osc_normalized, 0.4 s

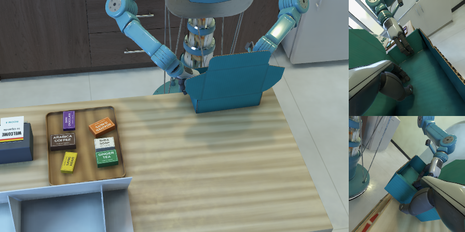R 457 -154 829, 0 0 -100, -4 100 0, 34, tips 16 36 125, 21 85 125, 4 85 125. L 481 10 817, 1 -2 -100, -38 92 -2, 18, tips 17 -43 119, 20 -75 126, 4 -78 124. Base. Camera 1846 -529 2222, -67 16 -73, 18 98 5

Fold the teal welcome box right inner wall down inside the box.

[0.000, -0.002, 0.003, 0.000, 0.000, 0.000, 0.41, -0.005, 0.016, 0.000, 0.000, 0.000, 0.000, 0.001, 0.006, 0.000, 0.001, -0.003, 0.234, -0.006, -0.004, 0.003, -0.12, -0.020, 0.239, 0.059, 0.005, -0.138, 0.017, 0.000, -0.053, 0.012, 0.000, 0.000, 0.000]
